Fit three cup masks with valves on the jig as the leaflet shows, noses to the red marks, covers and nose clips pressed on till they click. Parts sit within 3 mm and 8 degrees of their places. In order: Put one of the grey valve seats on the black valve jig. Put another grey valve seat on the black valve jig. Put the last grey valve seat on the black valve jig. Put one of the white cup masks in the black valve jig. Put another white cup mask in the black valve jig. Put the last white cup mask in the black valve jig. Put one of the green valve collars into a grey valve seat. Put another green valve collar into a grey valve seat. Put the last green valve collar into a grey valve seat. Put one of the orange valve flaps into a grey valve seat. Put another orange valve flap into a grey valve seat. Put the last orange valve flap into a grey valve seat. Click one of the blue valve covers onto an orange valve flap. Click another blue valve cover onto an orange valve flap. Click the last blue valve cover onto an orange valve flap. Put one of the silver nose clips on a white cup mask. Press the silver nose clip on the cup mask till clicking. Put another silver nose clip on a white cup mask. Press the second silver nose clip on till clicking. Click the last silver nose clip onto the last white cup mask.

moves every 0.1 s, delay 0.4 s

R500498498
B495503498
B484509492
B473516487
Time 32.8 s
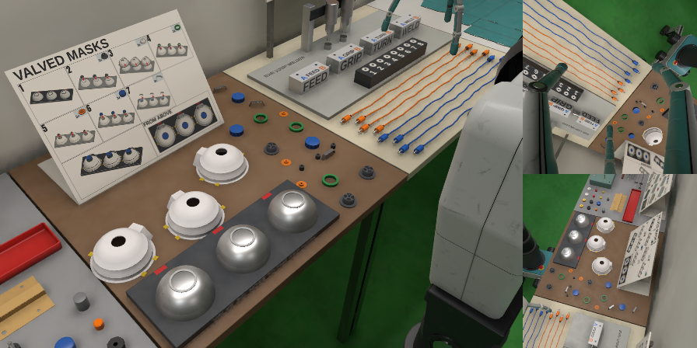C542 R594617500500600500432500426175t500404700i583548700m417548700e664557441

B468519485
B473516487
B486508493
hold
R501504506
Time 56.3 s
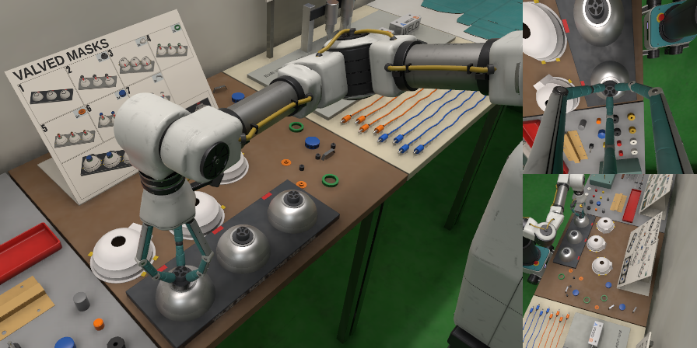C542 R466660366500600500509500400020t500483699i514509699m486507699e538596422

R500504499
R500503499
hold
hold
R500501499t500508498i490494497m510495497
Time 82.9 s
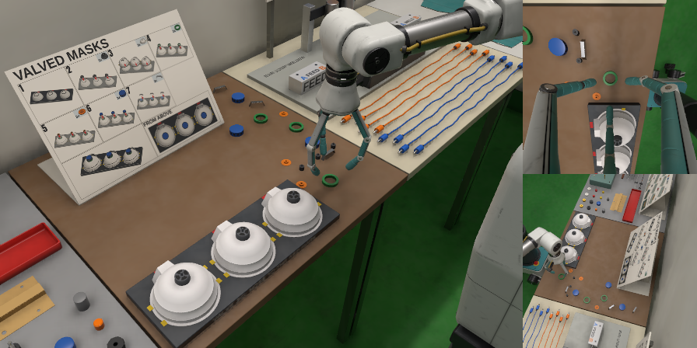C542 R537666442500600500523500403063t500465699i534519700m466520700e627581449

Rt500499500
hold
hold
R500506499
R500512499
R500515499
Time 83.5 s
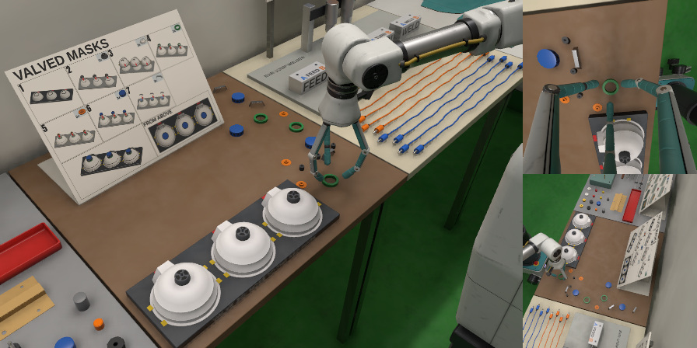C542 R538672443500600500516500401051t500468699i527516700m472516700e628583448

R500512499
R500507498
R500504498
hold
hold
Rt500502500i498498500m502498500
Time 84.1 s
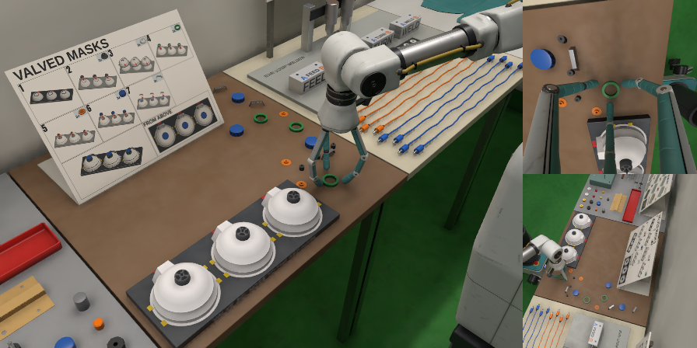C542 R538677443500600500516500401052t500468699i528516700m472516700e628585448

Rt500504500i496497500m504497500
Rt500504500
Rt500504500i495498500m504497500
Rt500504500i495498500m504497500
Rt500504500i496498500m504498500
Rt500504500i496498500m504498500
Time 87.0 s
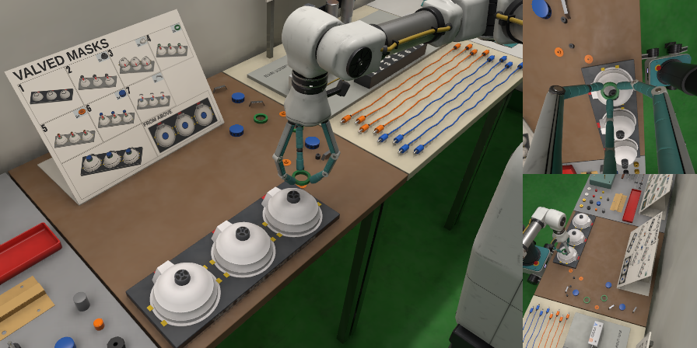C542 R518654418500600501509501400031t500479699i519511699m480511699e603584452

hold
hold
R500499498
R500500498
R500502497
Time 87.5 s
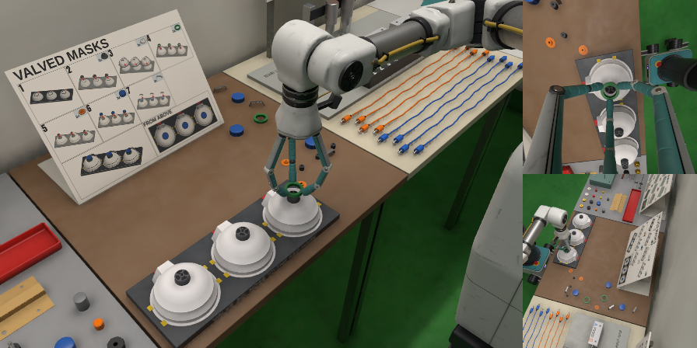C542 R516658415500600500508500400031t500479699i519511699m480511699e599587451

R500504498
R500505498
R500506499
R500506499
R500506499
R500506498
R500505498
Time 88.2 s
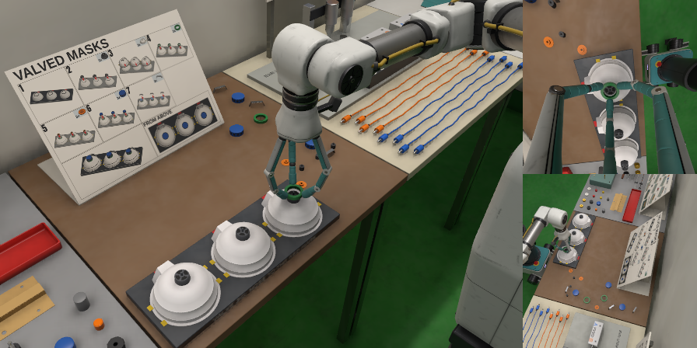C542 R516659414500600500508500400031t500479699i519511699m480511699e599587451

R500504498
Ri489496497m512493496
hold
hold
Rt500503499i494498498m506497498
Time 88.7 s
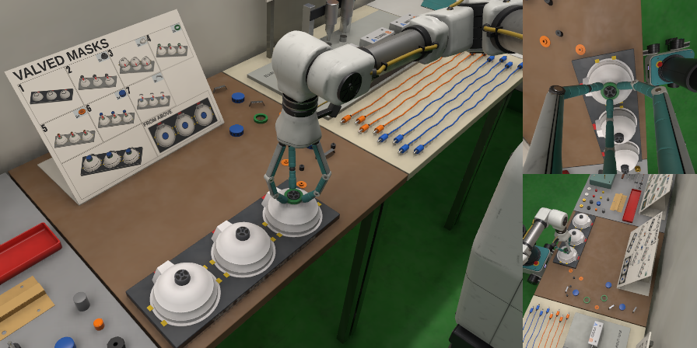C542 R516662414500600500508500400031t500479699i519511699m480511699e599589450

R500499499t500499500i500499500m500500501
Ri501500500m499500500
R500498499t500499500i501501500m498501500
R499495499t500498500i501502500m498501500
R499490499t500497500i502502500m498501500
R499482498t500493500i506504500m494504500
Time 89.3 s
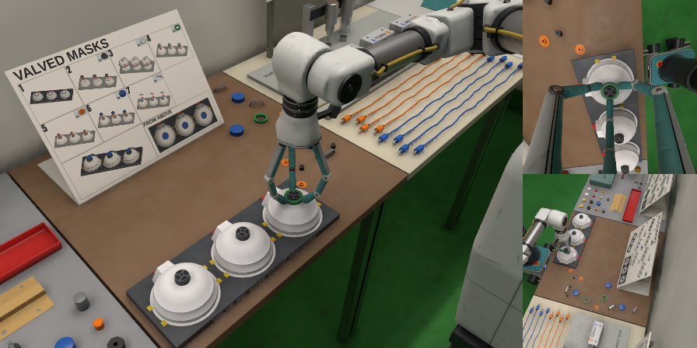C542 R516663414500600500508500400033t500477699i520511699m480511699e599589450

R500479500t500494500i506503500
R502485513t500495500
R503495529t500498501
R505504547
R506508559
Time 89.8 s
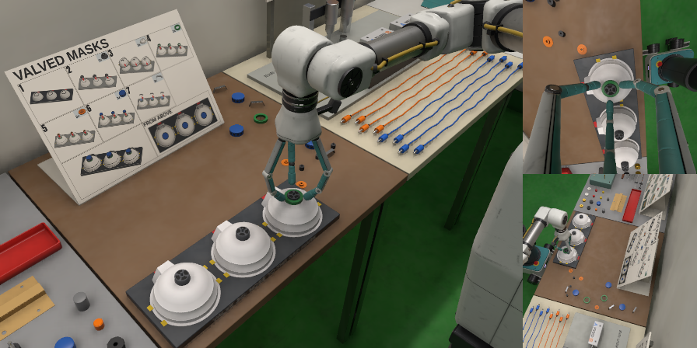C542 R515659414500600500508500400046t500471699i525515699m475515699e599588451

R507510565
R507510567e520491501
R507510567e515494500
R506510568e510495500
R506510568
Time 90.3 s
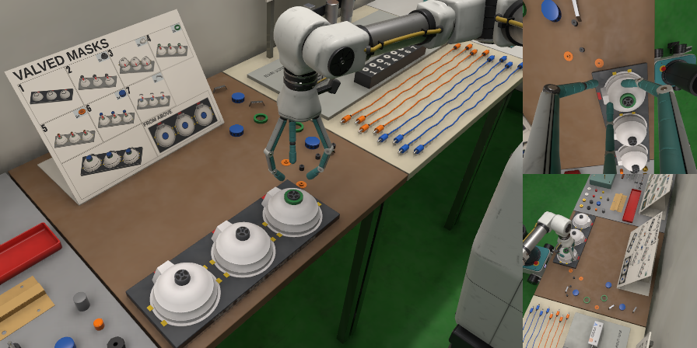C542 R517659431500600500508500400051t500468700i527516699m472516699e605585451

R507510568
R507510568
R507510567
R506511565
R505512560
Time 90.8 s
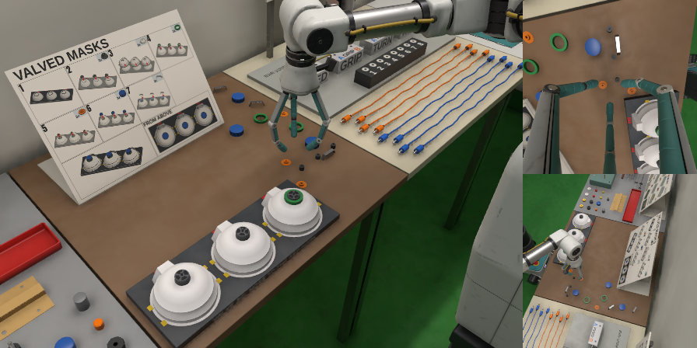C542 R519664460500600500508500400051t500468700i528516699m472516699e610583452

R504513546
R504513531
R502509515
R501504506
hold
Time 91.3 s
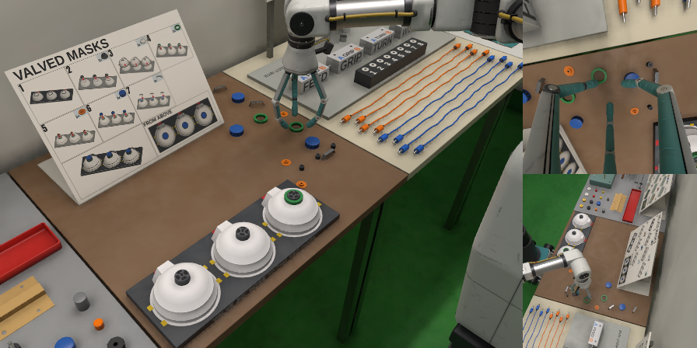C542 R521669488500600499508499400051t500468700i528516699m472516699e606583452

hold
hold
R500506498t500505500i496498500m504498500
R500513498
R500516498t500506500i496498500m504498500
R500512499t500505500i496498500m504498500
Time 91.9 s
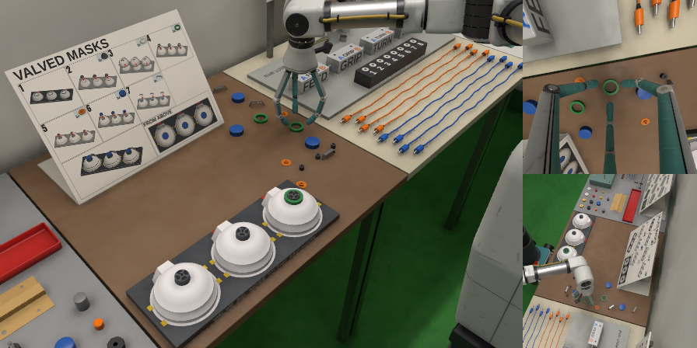C542 R522672494500600500508500400051t500468700i528516699m472516699e603585451

R500506499t500506500i496498500m504498500
Rt500506500i496498500m504497500
Rt500506500i496498500m504497500
Rt500503499i497497499m503498499
Rt500507497i492494497m508495497
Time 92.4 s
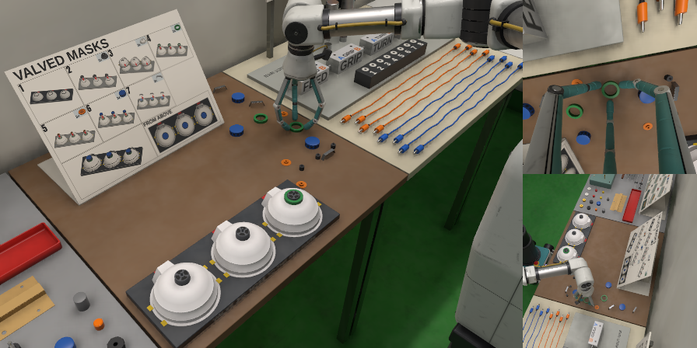C542 R522677494500600500508500400039t500475700i523513699m477514699e602587451

Rt500509496i489492496m511493496
Rt500509497
Ri490493497
R500494499e500495501
R500489497
R495483488
R490480474
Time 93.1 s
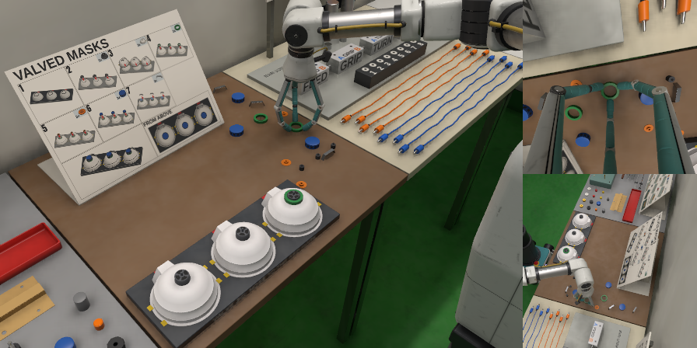C542 R522678494500600500508500400032t500479699i519512699m480512699e602587451

R482481458
R476483445
R472486437
R471488435
R471489434e485501500
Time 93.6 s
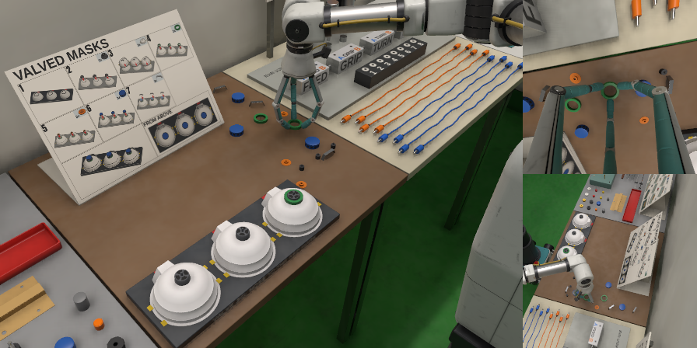C542 R520673490500600501508501400032t500479699i520512699m480512699e603585451

R471489434
R471488434499499500500
R471489434
R471488435
R471489435
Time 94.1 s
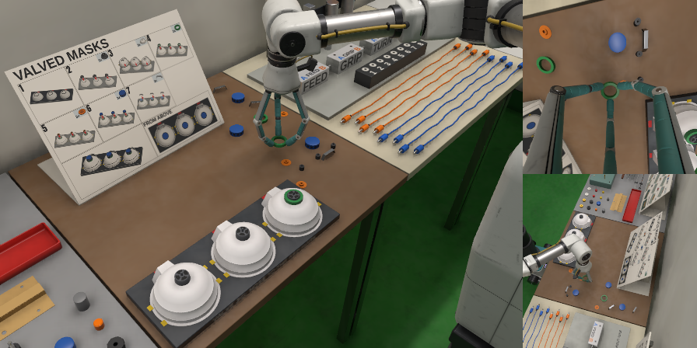C542 R509668464500600501508501400032t500479699i519512699m480512699e600586451

R471489435
R471489434e463503492
R471489434e459502490
R472488434
R472489434499499500500
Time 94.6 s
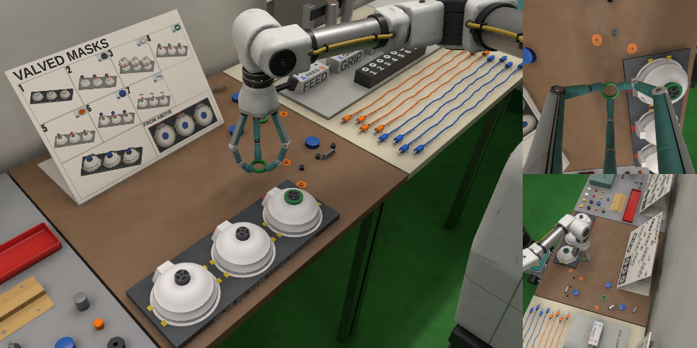C542 R497663436500600500508500400032t500479699i519512699m481512699e589587450

R472489435
R471489435
R471489435
R471489434
R472490435
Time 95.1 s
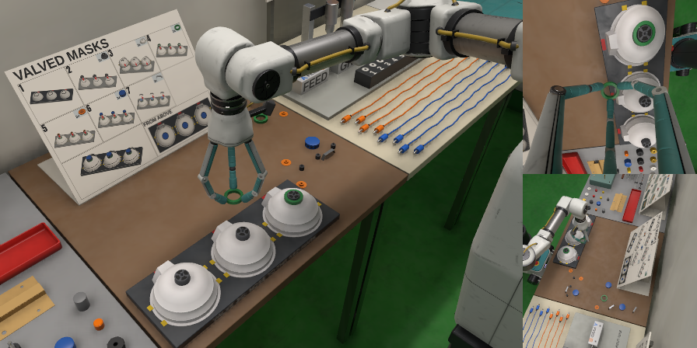C542 R485659409500600500509500400032t500479699i519512699m481512699e571589445

R472492436
R474497440m510492497
R480505454
R487512470
R494511486500500501500
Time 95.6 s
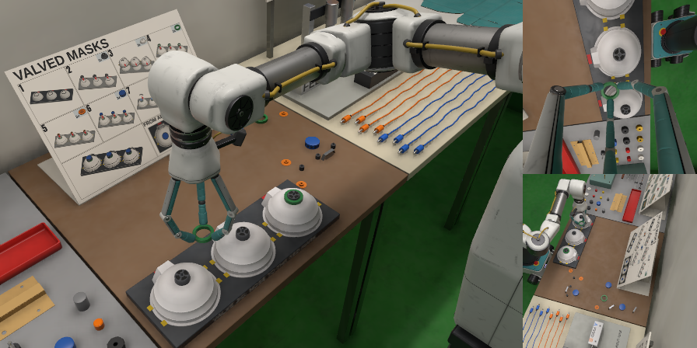C542 R473655381500600500509500400032t500479699i519512699m481512699e550590434

hold
hold
hold
hold
R500500498
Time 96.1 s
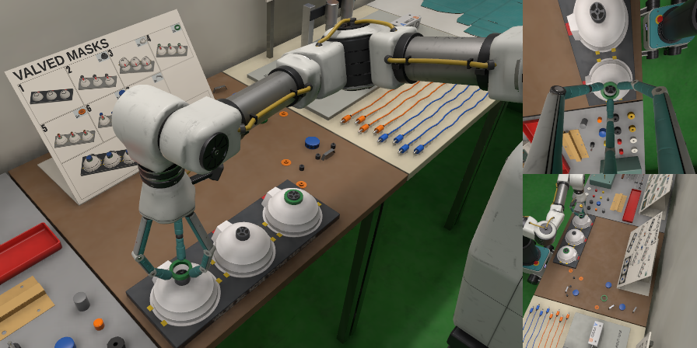C542 R466658366500600500509500400032t500479699i519512699m480512699e538592423

R500502497
R500503497
R500505498
R500505499
R500506499
R500505499t500508498i489493496
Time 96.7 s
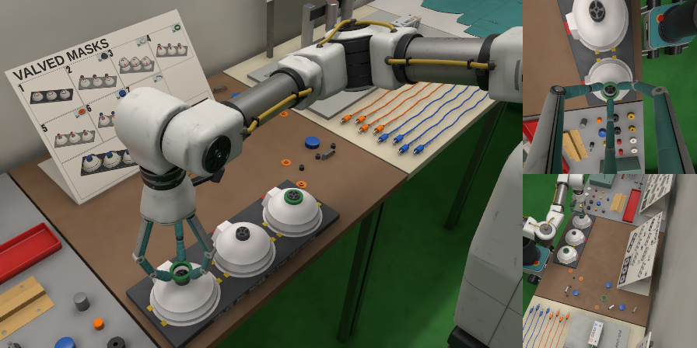C542 R466658366500600500509500400032t500479699i519512699m480512699e538592423

R500505499
R500505499
R500506499
hold
Ri491493497
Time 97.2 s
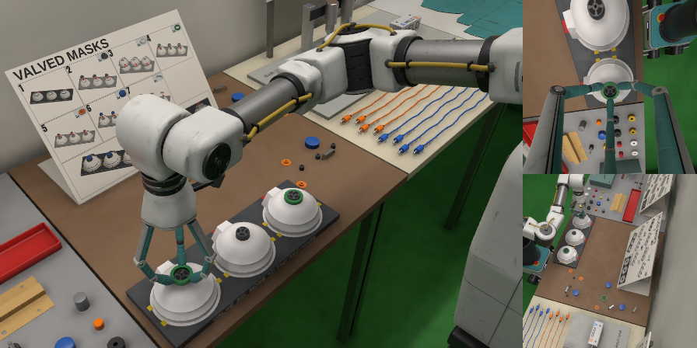C542 R466661366500600500509500400031t500479699i519512699m480512699e538594423

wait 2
R500499498t500504499i495497498m505496498
Rt500499500i499500500m500500501
Ri501500500m499500500
R500498499t500499500i501501500m499501500
R500495499t500498500i502501500m498501500
R500490499t500497500i502501500m498501500
R500483499t500492500i507503500m494503500
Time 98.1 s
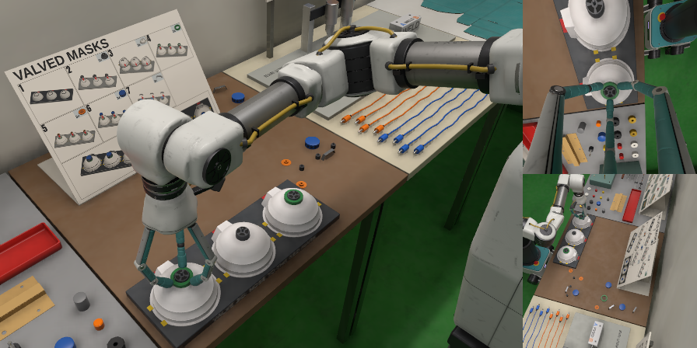C542 R466663366500600500509500400034t500477699i520512699m479512699e539595423

R501479501t500493500
R504484513t500495500e505488510
R508493528
R512501547
R515505558i501500501
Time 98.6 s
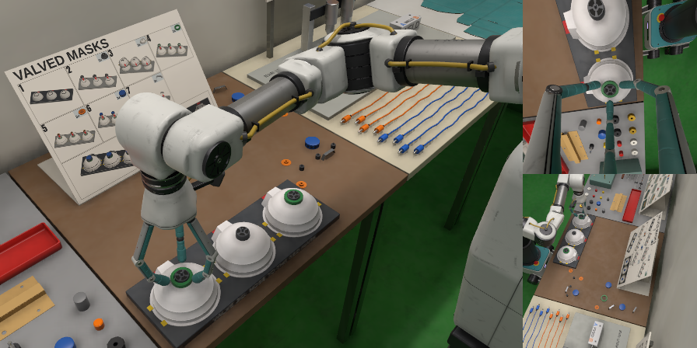C542 R466659366500600500509500400046t500471699i525515699m474515699e538593423

R516505565
R517505566
R517505567501501499500
R517506567
R517506567
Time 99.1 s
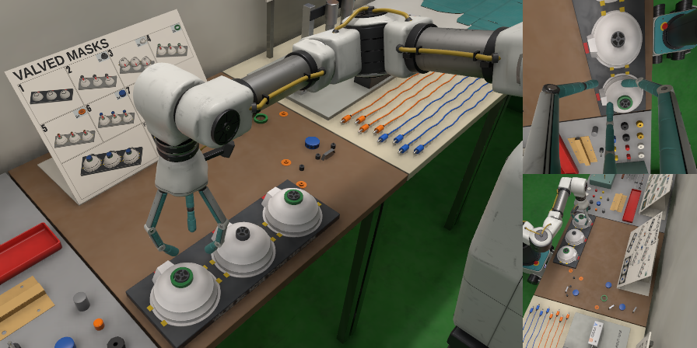C542 R470657382500600500509500400052t500468699i528516699m472516699e546590431

R517506567
R518506566
R517505567501501500500
R517505567e528494511
R517505567e525492510
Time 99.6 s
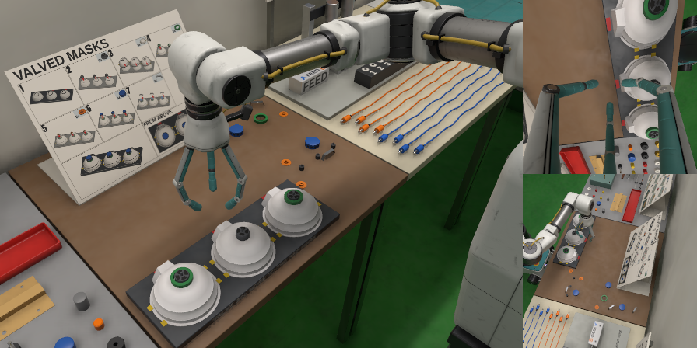C542 R477660411500600500509500400052t500468699i529516700m472516699e562589441

R517505567
R517505567500501501500
R517505567
R517505567
R517505566501501500500
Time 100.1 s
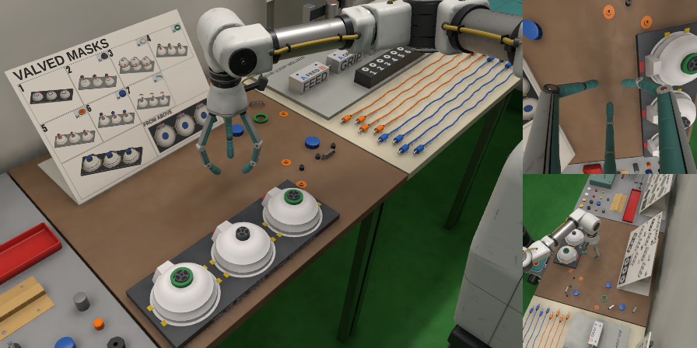C542 R484663440500600500508500400052t500468699i529516700m472516699e574587447

R517505566
R517505567
R518505566e488495499
R517506565
R516507560
